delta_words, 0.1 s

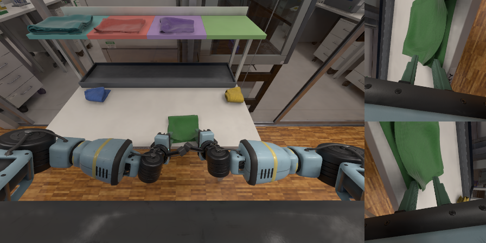R 71 508 326, -20 53 82, 0 -84 55, 30. L -54 508 311, 21 53 82, 0 84 -54, 28. Base. Head 0 52. Camera 1345, 0 78 62, 100 0 0

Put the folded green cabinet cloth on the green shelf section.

R near 9 tipaway 0 close 1 L near 10 open 2 B500500500 E500500
